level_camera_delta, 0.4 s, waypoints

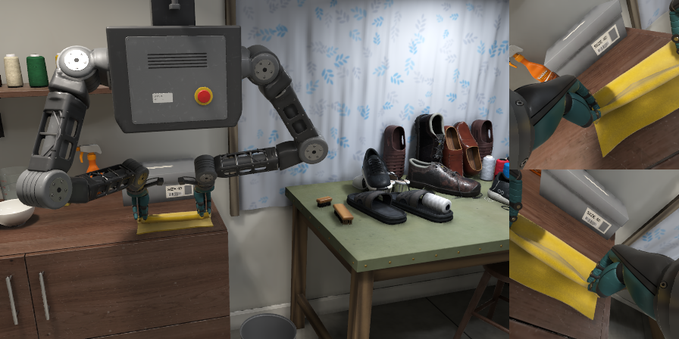R -196 651 1545, 0 100 0, -18 0 98, 0, tips 14 39 124, 21 52 126, 5 51 126, -13 47 121. L -394 650 1508, 0 100 -1, 20 -1 -98, 0, tips 19 -44 122, 21 -58 126, 5 -51 123, -12 -50 122. Base. Camera 749, 0 30 95, 100 1 0

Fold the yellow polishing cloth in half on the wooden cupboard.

R500500500500500500558t501467501i500533500m499532500r499537502 L500500500500500500558t496538503i500475500m500465502r499468501 B500500500
